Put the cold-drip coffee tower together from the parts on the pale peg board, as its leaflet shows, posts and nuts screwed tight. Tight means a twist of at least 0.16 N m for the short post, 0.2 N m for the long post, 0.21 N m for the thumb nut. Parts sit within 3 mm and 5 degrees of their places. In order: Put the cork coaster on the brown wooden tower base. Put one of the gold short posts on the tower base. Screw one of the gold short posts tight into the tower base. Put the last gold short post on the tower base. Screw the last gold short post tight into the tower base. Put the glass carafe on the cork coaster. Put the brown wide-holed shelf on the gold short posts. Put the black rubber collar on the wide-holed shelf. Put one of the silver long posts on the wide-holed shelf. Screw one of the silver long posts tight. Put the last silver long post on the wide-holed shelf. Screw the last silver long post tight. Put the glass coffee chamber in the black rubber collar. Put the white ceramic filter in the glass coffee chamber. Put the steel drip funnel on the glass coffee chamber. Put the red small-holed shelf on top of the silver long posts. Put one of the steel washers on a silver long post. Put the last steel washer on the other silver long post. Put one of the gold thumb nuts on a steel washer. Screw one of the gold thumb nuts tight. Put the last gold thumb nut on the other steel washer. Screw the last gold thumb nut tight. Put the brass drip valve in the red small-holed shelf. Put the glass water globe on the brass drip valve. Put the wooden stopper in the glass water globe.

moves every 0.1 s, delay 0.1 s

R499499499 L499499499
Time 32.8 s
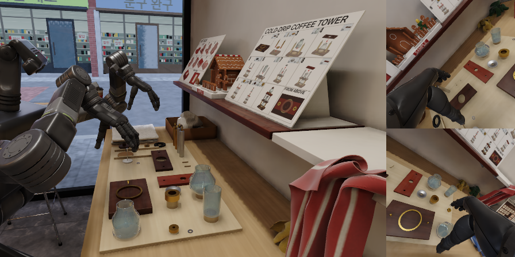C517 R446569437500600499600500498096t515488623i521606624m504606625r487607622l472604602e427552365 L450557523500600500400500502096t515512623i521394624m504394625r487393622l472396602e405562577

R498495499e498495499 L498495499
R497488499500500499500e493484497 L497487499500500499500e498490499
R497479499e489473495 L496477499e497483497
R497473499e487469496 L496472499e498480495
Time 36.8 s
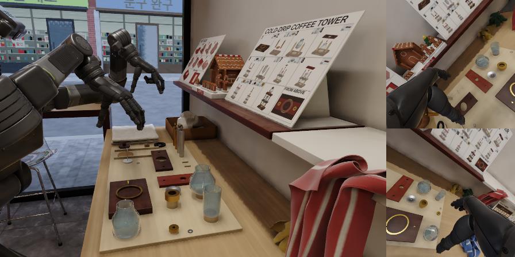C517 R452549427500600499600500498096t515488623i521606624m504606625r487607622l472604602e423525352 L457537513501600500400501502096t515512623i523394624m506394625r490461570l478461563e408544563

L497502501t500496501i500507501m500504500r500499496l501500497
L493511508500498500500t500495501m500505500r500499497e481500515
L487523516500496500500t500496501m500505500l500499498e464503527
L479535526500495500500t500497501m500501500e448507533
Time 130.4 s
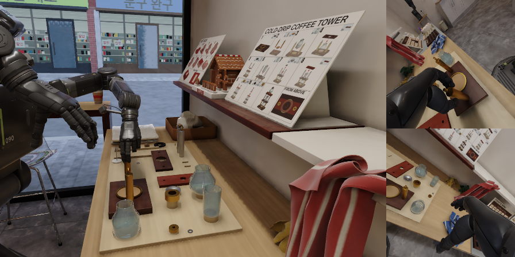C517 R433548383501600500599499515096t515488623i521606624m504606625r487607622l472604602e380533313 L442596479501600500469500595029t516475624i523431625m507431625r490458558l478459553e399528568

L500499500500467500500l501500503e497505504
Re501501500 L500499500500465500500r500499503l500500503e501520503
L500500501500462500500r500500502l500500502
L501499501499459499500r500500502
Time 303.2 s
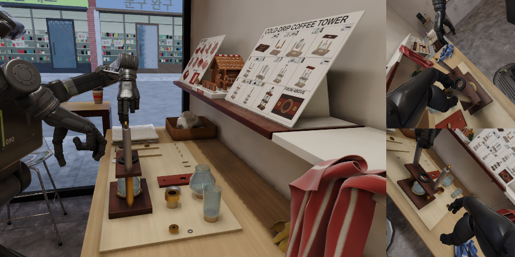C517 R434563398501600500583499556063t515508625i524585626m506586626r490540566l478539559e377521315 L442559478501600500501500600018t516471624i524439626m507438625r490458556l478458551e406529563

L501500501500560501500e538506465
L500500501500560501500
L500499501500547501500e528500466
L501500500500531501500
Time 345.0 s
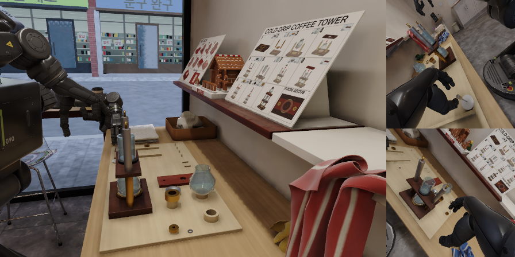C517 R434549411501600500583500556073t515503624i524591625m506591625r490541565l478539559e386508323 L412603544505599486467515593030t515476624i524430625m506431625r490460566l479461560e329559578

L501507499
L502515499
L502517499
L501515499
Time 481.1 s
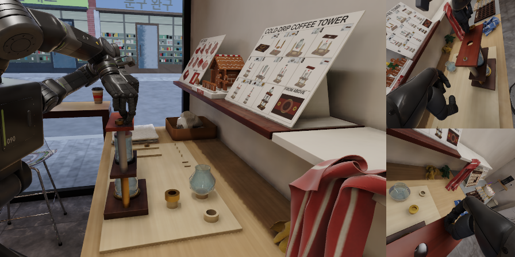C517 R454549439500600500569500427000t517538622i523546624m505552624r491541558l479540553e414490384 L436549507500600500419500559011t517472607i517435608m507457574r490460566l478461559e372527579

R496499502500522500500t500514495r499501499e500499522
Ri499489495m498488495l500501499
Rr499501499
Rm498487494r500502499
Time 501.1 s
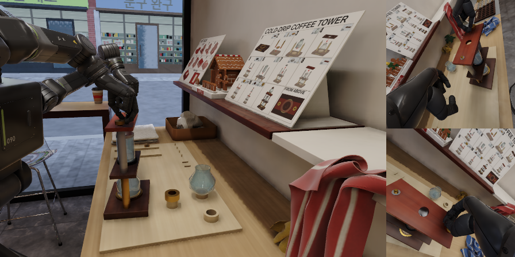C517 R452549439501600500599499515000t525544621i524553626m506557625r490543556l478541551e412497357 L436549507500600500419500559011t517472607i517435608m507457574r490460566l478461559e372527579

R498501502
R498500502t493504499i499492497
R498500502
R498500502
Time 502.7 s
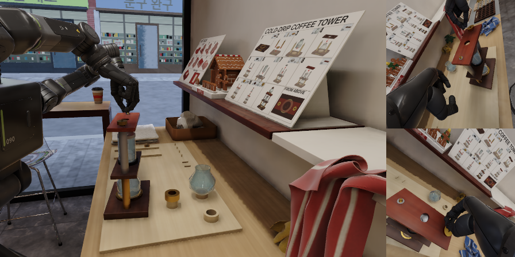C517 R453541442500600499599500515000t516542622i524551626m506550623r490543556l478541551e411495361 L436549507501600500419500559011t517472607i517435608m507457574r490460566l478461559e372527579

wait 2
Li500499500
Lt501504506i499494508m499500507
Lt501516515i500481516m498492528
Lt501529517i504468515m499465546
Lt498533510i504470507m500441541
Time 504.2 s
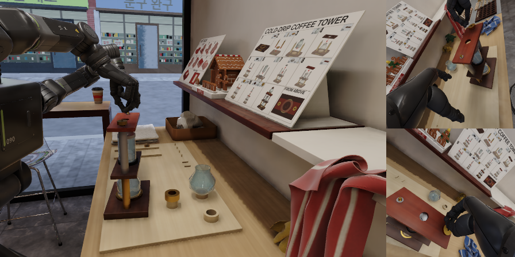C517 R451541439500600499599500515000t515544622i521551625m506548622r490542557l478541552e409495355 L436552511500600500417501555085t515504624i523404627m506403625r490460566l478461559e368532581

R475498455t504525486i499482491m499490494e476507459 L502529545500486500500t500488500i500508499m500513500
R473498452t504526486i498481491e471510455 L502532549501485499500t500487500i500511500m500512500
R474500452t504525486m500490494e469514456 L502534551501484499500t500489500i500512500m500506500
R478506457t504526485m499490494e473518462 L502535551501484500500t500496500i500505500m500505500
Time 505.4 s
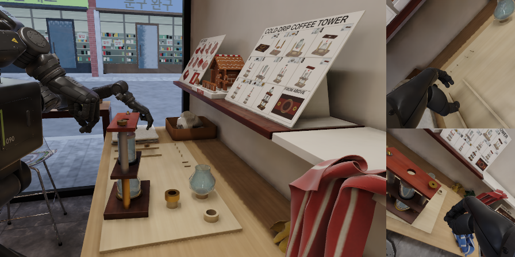C517 R435548409501600499599500515000t515551619i524549625m505539618r490543556l478541551e392507328 L440595575500600499400500490045t515483624i524423625m507423625r490460566l478461559e339561580

L504534548501485499500e501501500
L503533541501487499500
L502531531501490500500e504489503
L502526517501494500500e505484504
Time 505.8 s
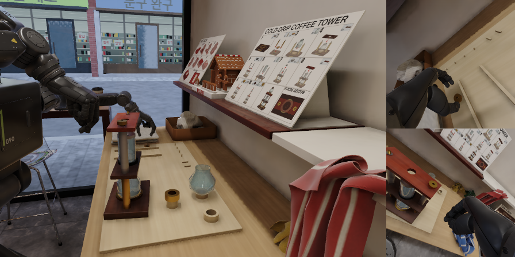C517 R435548409501600499599500515000t515552619i524549625m505539618r490543556l478541551e392507328 L440610594500600500405500470046t515484624i524423625m506423625r490460566l478461559e340560580

L502520505e506484504
L502511499e503491502
L502502499e502495501
L501500499
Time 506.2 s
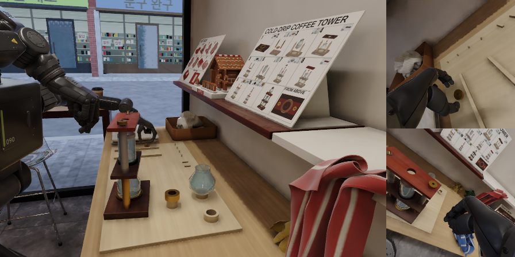C517 R435548408501600499599500515000t515552619i524548625m505539618r490543556l478541551e392507328 L441618597500600501406500467046t515484624i524423625m506423625r490460566l478461559e341555581

hold
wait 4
R501500499 L501498499
hold
R501500499
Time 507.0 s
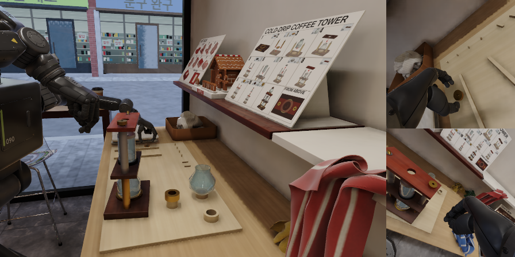C517 R435548409501600499599500515000t515552619i524548625m505539618r490543556l478541551e392507328 L441618597500600501406501467046t515484624i524423625m506423625r490460566l478461559e342555581

R501500499
hold
hold
L501504499
L501512499e505492502
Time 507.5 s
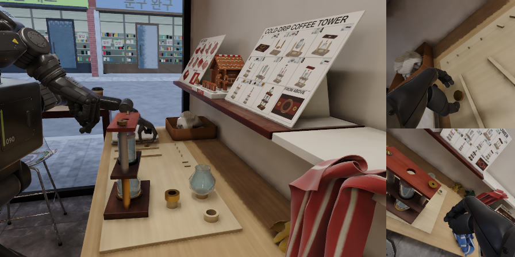C517 R435548409501600499599500515000t515552619i524548625m505539618r490543556l478541551e392507328 L441619597501600501406501467046t515484624i524423625m506423625r490460566l478461559e342555581

L501516500e506489502
L501516499e507491502
L500510499e506492502
Le503495501
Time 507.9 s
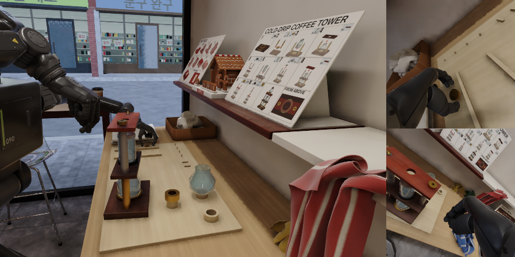C517 R435549409500600499599500515000t515552619i524548625m505539618r490543556l478541551e392507328 L442625597500600501406500467046t515484624i524423625m506423625r490460566l478461559e345551582

L500499499
Lt500499500i500501500m500501500
Lt500495500i500505500m500505500
hold
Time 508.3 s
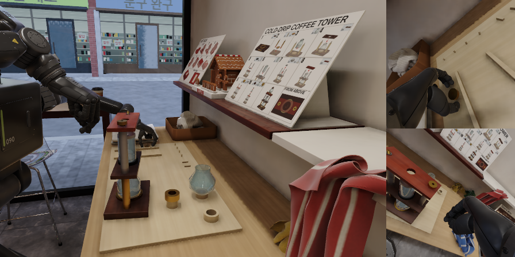C517 R435548409501600499599500515000t515552619i524548625m505539618r490543556l478541551e392507328 L442625597500600501406501467043t515483624i524424626m506424625r490460566l478461559e345550582

Lt500495500i500505500m500505500
Lt500496500i500505500m500505500
Lt500496500i500505500m500505500
Lt500496500i500506500m500505500
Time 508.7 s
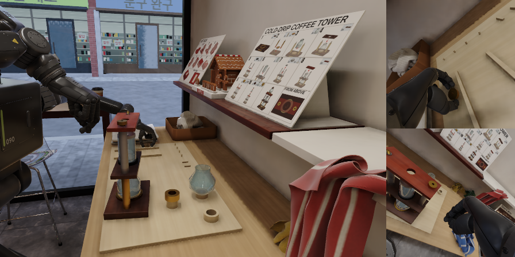C517 R435548409501600499599500515000t515552619i524548625m505539618r490543556l478541551e392507328 L442625597500600501406501467031t515477625i524431626m506431625r490460566l478461559e345550582

Lt500495500i500505500m500505500
Lt500495500i500506500m500505500
Lt500500499i500501500m500505500
Lt500495499i499503499m500501499
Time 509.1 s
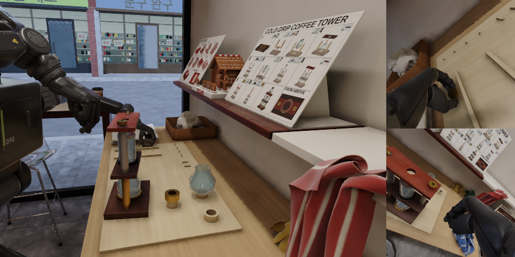C517 R435548409501600499599500515000t515552619i524548625m505539618r490543556l478541551e392507328 L442625597500600501406501467025t515476625i524435626m506436626r490460566l478461559e345550582

Lt501488497i499505498m500503498r500500498l501500498
Lt501483496i499507498m500504498r500500497
Lm500506498l501500497
Li499508498r500500497
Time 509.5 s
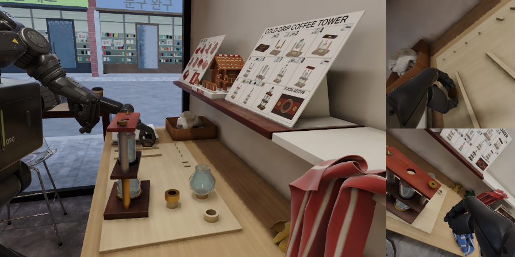C517 R435548409501600499599500515000t515552619i524548625m505539618r490543556l478541551e392507328 L442625597500600501406501467023t515473624i524435626m506435625r490460563l479461557e345550582

Lt501486497r500500497l501500498
Lt501490498i499506498m500504498r500500497l500500498
Lr500500497l500500498
L500490499l500500498
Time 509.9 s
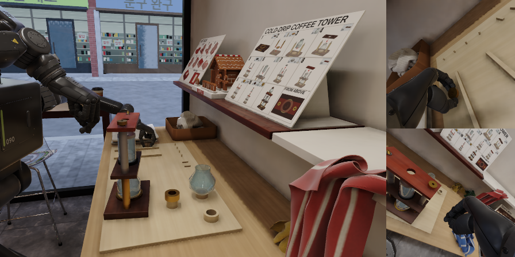C517 R435548409501600499599500515000t515552619i524548625m505539618r490543556l478541551e392507328 L442625597500600501406501467023t515474624i524435625m506436625r491460560l479461554e345550582

L500476499m500504499r500499497l500499498
L499464498
L498459496e490505498
L499457491500499500500r499499499l500499499e491506498
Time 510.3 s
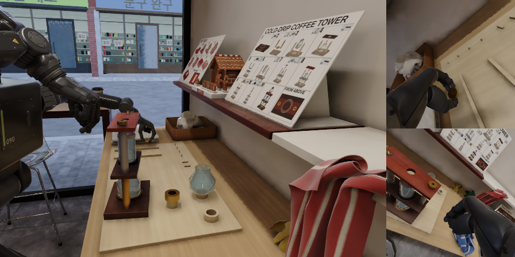C517 R435548409501600499599500515000t515552619i524548625m505539618r490543556l478541551e392507328 L441613596501600501406501467023t515474624i524435625m506435625r491459557l479460552e341551581

L500457486500497500500t502487497i499507498m499505498e496503499
L501459475500495500500t502486497i499508498m499506498r499499499l500499499e500500500
L502461463500492500500t502485496r500498499e504498501
L502465453500490501500m500506498e510498502
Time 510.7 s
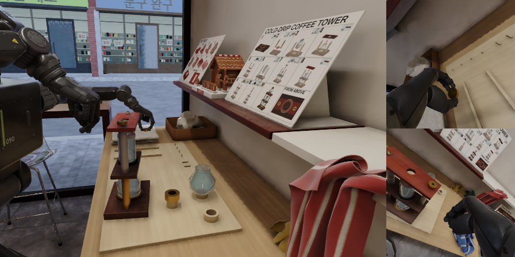C517 R435549409500600499599500515000t515552619i524548625m505539618r490543556l478541551e392507328 L441595586501600501408501460023t515473624i524435625m506436625r490458556l478459551e340552581

L503468447500489501500
L503471444500489500500i499509498
L503472443500488500500
L503472444499488501500
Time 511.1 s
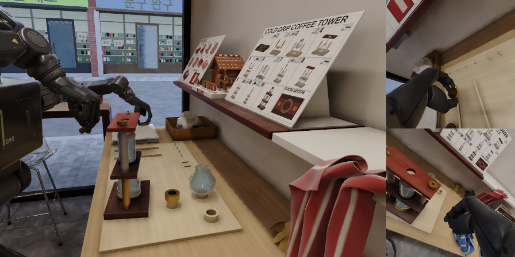C517 R435548409501600499599500515000t515552619i524548625m505539618r490543556l478541551e392507328 L442583564501600501416502445023t515473624i524435626m506436625r490457556l478459551e350548583

L504471442499489501500
L504471441500489501500
L504470440500489501500e561465488
L504470440500488501500
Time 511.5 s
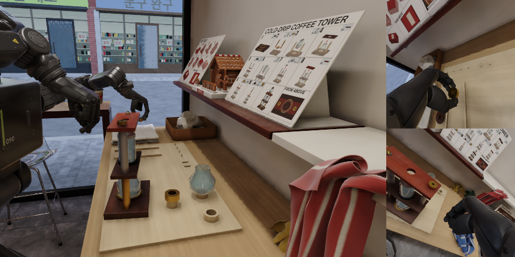C517 R435548409501600499599500515000t515552619i524548625m505539618r490543556l478541551e392507328 L443571540501600501427501432022t515473624i524435626m506436625r490457556l478459551e372536580

L504470442500488500500
L504472442499489501500e554450464
L504471442499489501500e543438456
L502470443500488500500e530430447
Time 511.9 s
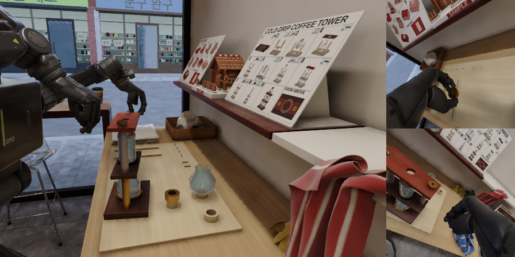C517 R436549409500600499599500515000t515552619i524548625m505539618r490543556l478541551e392507328 L445559516500600501439501421022t515473624i525435626m506436625r490457556l478459551e395515566

L500469442500488500500e519429440
L501469444500489500500e510437437
L502470445500489500500e504446434
L502474448499489501500e505462439
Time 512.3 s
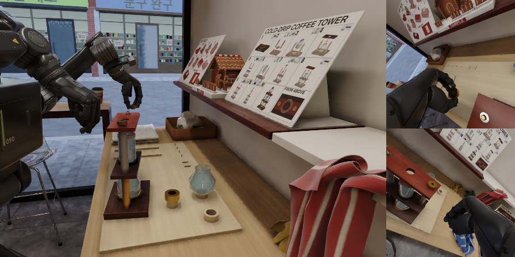C517 R436549408500600499599500515000t515552619i524548625m505539618r490543556l478541551e392507328 L445546492500600502454502411022t515473624i525435626m506436625r490457556l478459551e401488539

L502476451499490500500e508477446
L502490466499493500500e510491463
L501508485500497500500
L500513498500499500500t502487497i498509497m500505498
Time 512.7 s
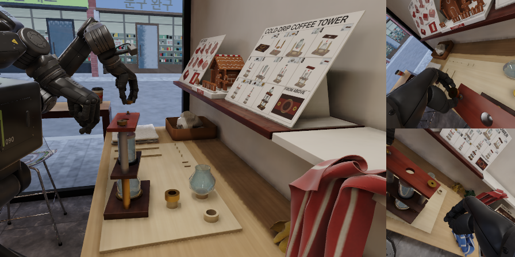C517 R436549408500600499599500515000t515552619i524548625m505539618r490543556l478541551e392507328 L446542476500600501464501407022t515473624i525435626m506436625r490457556l478459551e404482523

L500508502t501491498i498508498m500503499
L499502501499500500500
L499500500
Li499507498
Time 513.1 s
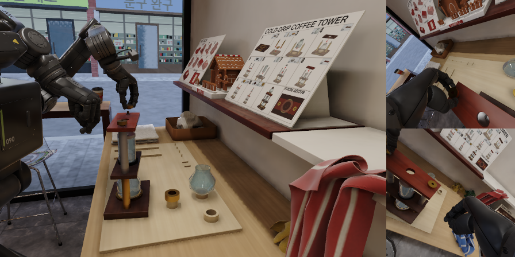C517 R436549408500600499599500515000t515552619i524548625m505539618r490543556l478541551e392507328 L446545476500600501464501407023t515474624i524435626m506436625r490457556l478459551e405483523

hold
hold
hold
L499499502
L498499503
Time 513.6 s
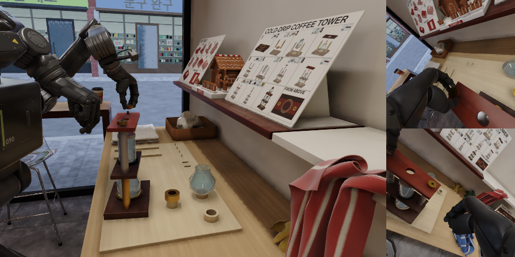C517 R436549408500600499599500515000t515552619i524548625m505539618r490543556l478541551e392507328 L447545476500600501464501407023t515474624i524435626m506436625r490457556l478459551e405483523

hold
hold
hold
L497503501499500499500
L495506502498500497500
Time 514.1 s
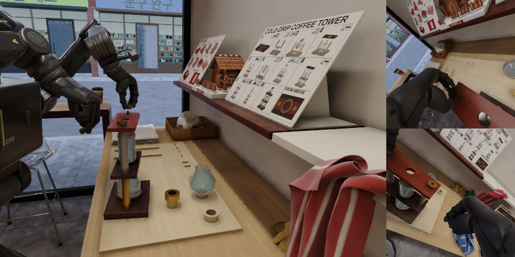C517 R436549408500600499599500515000t515552619i524548625m505539618r490543556l478541551e392507328 L446545477500600501464501407023t515474624i524435626m506436625r490457556l478459551e405483524

L496506502
L497505502
L498504501
L499504501
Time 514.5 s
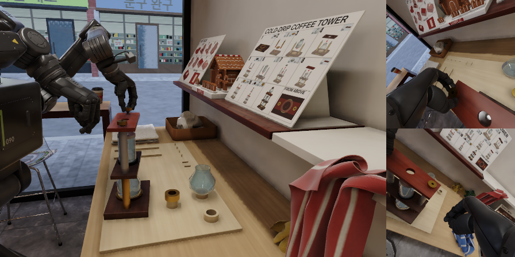C517 R436549408500600499599500515000t515552619i524548625m505539618r490543556l478541551e392507328 L445548477503600499464500407023t515474624i524435626m506437625r490457556l478459551e405484525

Lt501488497i498508498
Li498507498
Lt501487497i498508498m500503499
Lt502486496i499509497
L499501502500501501500
L499500502500507500500
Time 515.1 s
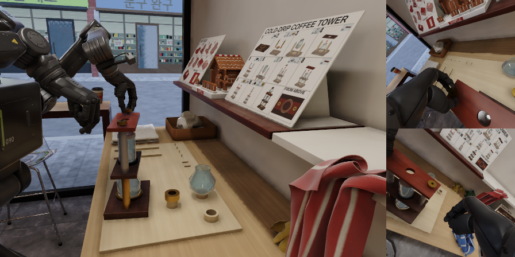C517 R436549408500600499599500515000t515552619i524548625m505539618r490543556l478541551e392507328 L445548477503600499464500407022t515474624i524436625m506437624r490457556l478459551e405484525

L500499502500517500500t501487497
L500500502499536500500i498508498e492508529
L501500502499551501500t500490498i499507498m500501500
L501500502500558500500t500491498e487525553
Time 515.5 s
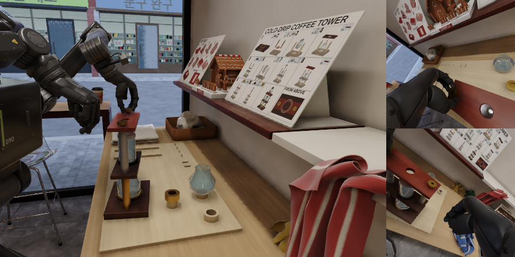C517 R436549408500600500599500515000t515552619i524548625m505539618r490543556l478541551e392507328 L445548477501600498432499426022t516473624i524435625m506437624r490457556l478459551e402488537

L501500501500561500500t500490498
L500500500500560500500t500488497m500502499e487539552
L500500500500558500500i498508498
L500500500499555500500
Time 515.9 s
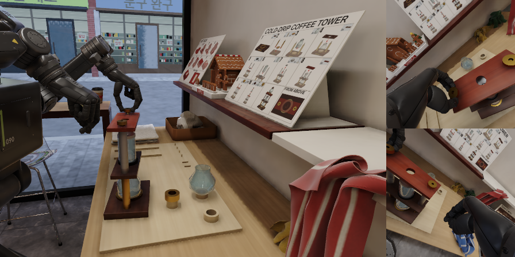C517 R436548408501600499599500515000t515552619i524548625m505539618r490543556l478541551e392507328 L446548477499600498400499505022t516473624i524435625m506437625r490457556l478459551e397503557

L500500500499553500500
L500500499499551500500
L500501499500550500500
L499501499500551501500
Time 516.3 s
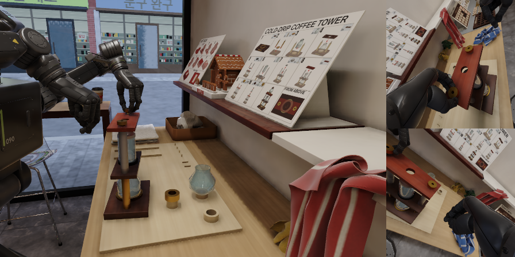C517 R436549408500600499599500515000t515552619i524548625m505539618r490543556l478541551e392507328 L446548477498600500431499573022t515473624i523434626m506437625r490457556l478459551e398516564

L499500499500553501500
L499500499500555501500e527512483
L498500499500557501500
L497500499500559501500
